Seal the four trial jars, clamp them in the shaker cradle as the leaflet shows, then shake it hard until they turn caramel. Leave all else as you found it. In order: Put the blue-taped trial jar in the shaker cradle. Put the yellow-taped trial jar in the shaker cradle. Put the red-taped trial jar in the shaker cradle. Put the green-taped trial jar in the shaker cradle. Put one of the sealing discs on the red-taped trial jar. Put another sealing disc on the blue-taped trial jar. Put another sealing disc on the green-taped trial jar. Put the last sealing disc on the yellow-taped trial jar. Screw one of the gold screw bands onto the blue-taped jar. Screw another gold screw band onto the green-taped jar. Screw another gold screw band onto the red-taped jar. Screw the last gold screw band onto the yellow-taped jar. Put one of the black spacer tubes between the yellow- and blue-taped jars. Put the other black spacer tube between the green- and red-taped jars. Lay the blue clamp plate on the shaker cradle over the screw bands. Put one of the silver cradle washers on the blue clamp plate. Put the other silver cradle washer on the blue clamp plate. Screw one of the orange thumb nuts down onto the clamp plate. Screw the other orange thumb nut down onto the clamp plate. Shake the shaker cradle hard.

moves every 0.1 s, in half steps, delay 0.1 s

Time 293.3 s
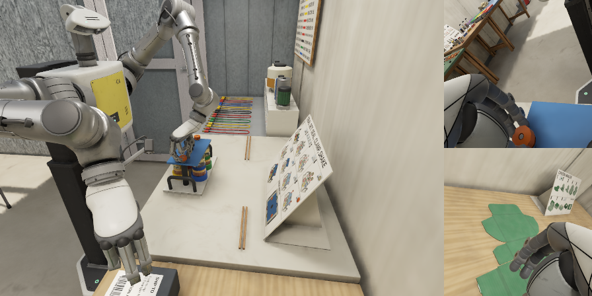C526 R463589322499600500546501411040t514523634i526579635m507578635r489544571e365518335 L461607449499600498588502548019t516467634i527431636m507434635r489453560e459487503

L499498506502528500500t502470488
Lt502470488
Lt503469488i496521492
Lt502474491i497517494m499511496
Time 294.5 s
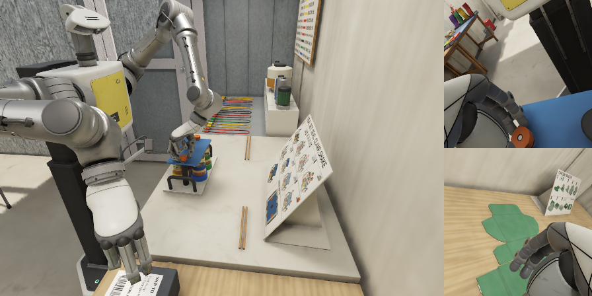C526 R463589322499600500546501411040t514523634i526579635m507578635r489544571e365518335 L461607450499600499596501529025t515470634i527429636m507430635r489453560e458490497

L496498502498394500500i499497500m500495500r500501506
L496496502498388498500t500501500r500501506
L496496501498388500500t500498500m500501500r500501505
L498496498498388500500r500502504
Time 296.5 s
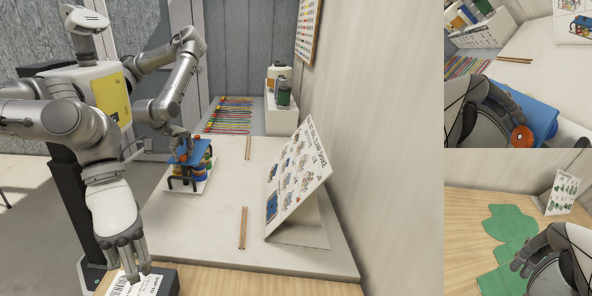C526 R462589322500600500546501411040t514523634i526579635m507578635r489544571e365518335 L461607449500600501447501415034t514474634i526424635m507425635r489457571e469512495

L499498504502390502500
L499500504500390502500
L499498504500390500500e526540529
L499498504500392502500
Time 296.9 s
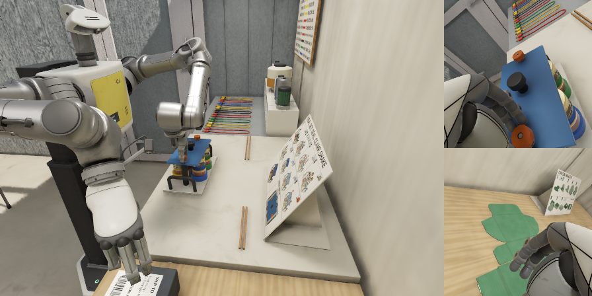C526 R463589322499600500546501411040t514523634i526579635m507578635r489544571e365518335 L462607449500600501522501403034t514474634i526424635m507425635r489457571e474522497

L496496502500420502500
L499496504500464502500
hold
hold
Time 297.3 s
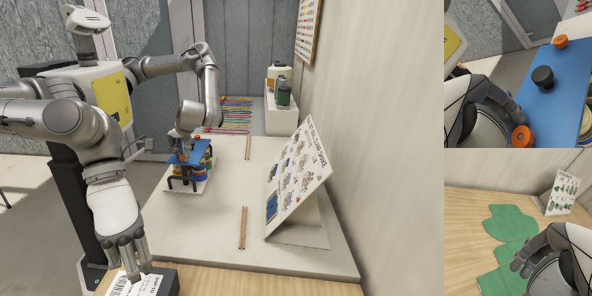C526 R463589322499600500546500411040t514523634i526579635m507578635r489544571e365518335 L462607449499600501563501422034t514474634i526424635m507425635r489457571e478527504

hold
hold
L499498506
hold
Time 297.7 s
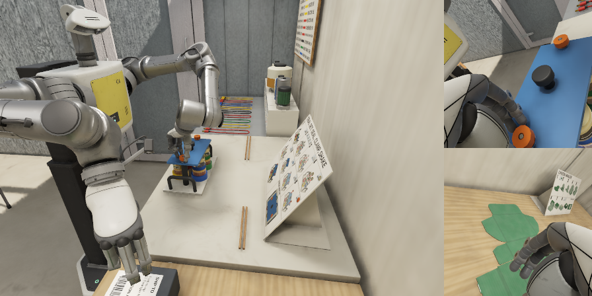C526 R463589322499600500546501411040t514523634i526579635m507578635r489544571e365518335 L462607449499600501563501422034t514474634i526424635m507425635r489457571e478527504

hold
hold
L496500502t500499500i500503500m500502500
Lt501495500i500506500m500505500
L499500504t501492500i500509500m500508500
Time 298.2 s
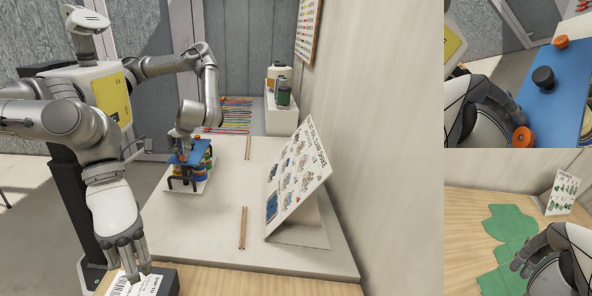C526 R463589322499600500546501411040t514523634i526579635m507578635r489544571e365518335 L462607449499600501563501422034t514474634i526424635m507425635r489457571e478527505

L499500504500506500500t502490500i500505500m500510500
L499500504500542500500t500502500i500506500m500505500
L496498502500582500500t501492498i499504499m500502499
L496500501500604498500t502475492i498511496m499509495r500499497
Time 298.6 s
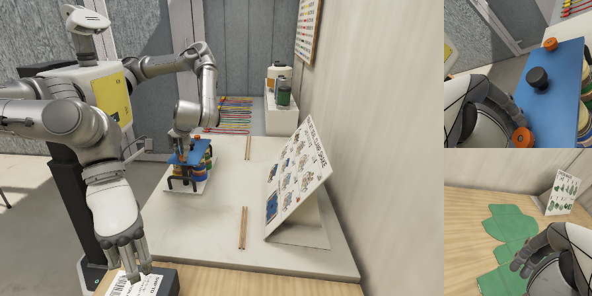C526 R463589322499600500546501411040t514523634i526579635m507578635r489544571e365518335 L462607450498600501546501411024t515472635i526432636m507432636r489457571e477526503

L496498501500610498500t505460483i497517493m499516491r500500497e468460458
L496498502500610500500t505459481i497520492m499519490r500500497
L495498505502610500500t505459481i496521492m499521490r500500497
L495496505500610498500t505460481r500500497
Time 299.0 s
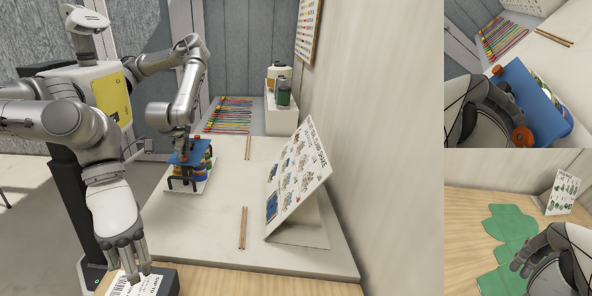C526 R463589322499600500546501411040t514523634i526579635m507578635r489544571e365518335 L462608449499600501480501402020t516468634i526433635m507431635r489457568e472519496

L497496504500610498500t505460481r500500497
L497498506500610500500t505460481i497522491r500499497
L497498506502610500500t505460481r500499497e498456531
L497498506500608498500t504460481r500499497
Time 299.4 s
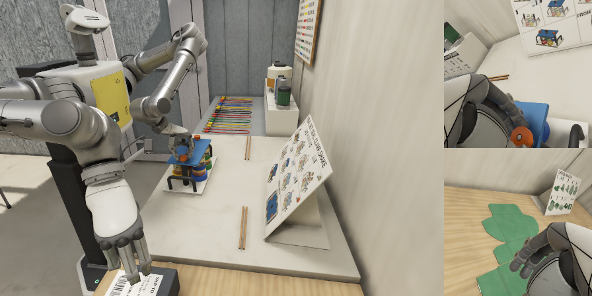C526 R462589322499600500546501411040t514523634i526579635m507578635r489544571e365518335 L461608449500600501411501454020t516468634i526433635m506432635r489456564e470510498

L497498504500608500500t504460481i496521492r500499497
L499498504500608500500t504460481
L499498506500610500500t504460481r500499499e519476586
L499498506498610500500t504460481r500499499
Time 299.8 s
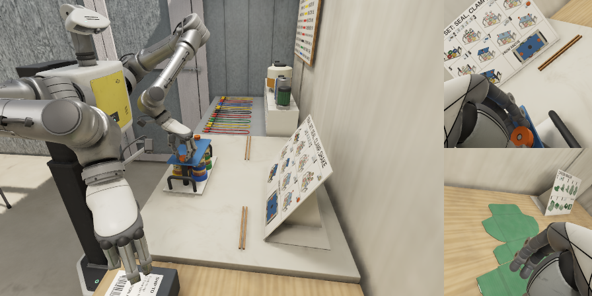C526 R463589322499600500546501411040t514523634i526579635m507578635r489544571e365518335 L461608449501600501402501520019t516468634i527433635m506432635r489455561e472502509

L499496504498610500500t504460481e514480595
L499496504498610500500t504461482
L499498504500610500500t504461482e481454539
L496500502498608500500t504461482
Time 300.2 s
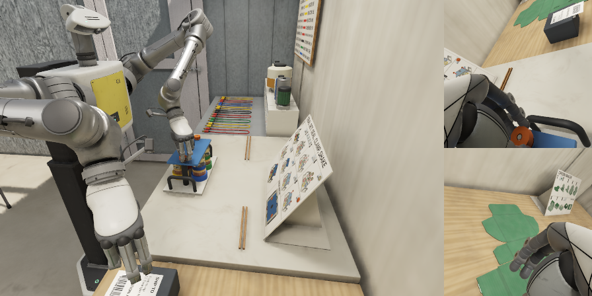C526 R463589322499600500546501411040t514523634i526579635m507578635r489544571e365518335 L461608449501600500445501584019t516467634i527433635m506431635r489454560e474497527

L498498500498606500500t504461482
L498498500498604502500t504461482e420438381
L498498502500606502500t504461482i496520492
L499498504502608500500t504461482i496518492m500519491
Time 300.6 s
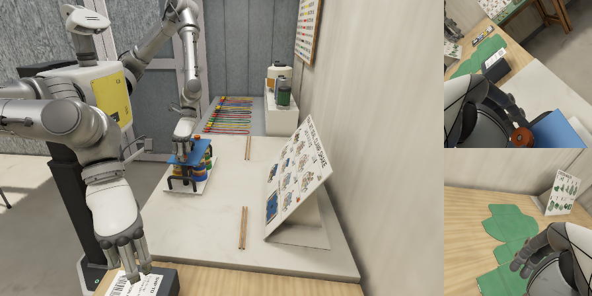C526 R462589322500600500546500411040t514523634i526579635m507578635r489544571e365518335 L461608450501600498527502596019t515468634i527434635m506432635r489454560e461483515

L500498502502610500500t503462483i496518493m500518491
L498498502502610500500t503463484e496538436
L498498502500604500500t503463484
L498498502500570500500t503464484
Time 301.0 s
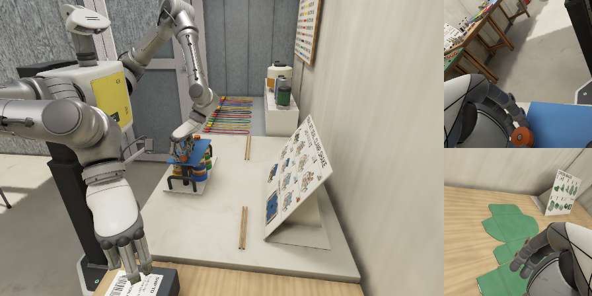C526 R463589322499600500546500411040t514523634i526579635m507578635r489544571e365518335 L461608450499600499587501549019t516468634i527434635m506432635r489454560e458487502

Lt503464485i495518493m500518492
Lt503464485
Lt503464485
Lt502471489i497515494m500515493
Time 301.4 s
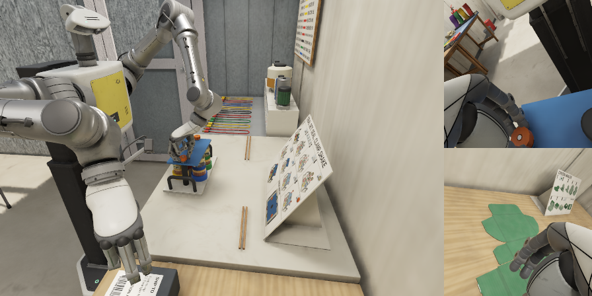C526 R463589322500600500546500411040t514523634i526579635m507578635r489544571e365518335 L461608450499600499596502529020t516468634i526433635m506432635r489454560e458490498

Lt500488497i499506498m500506498
L498496502t500500499i501500500m499500500
Lt500501500i500499500
L498496502500496500500m500499500
L498496502500460500500i499499500
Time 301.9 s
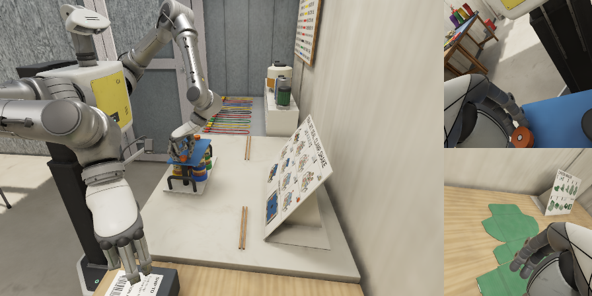C526 R463589322499600500546501411040t514523634i526579635m507578635r489544571e365518335 L461607450499600499596502529024t515471634i527431636m505430636r489454560e458490498

L496498502500418500500t500501500i500498500m501498500e498472531
L497498504500396500500t499505499i499493499m500494499r500501503
L499498504500390498500t499506500i499492500m500494500r500501506
L499498504498390498500t499504500i499495500m500496500r500501506
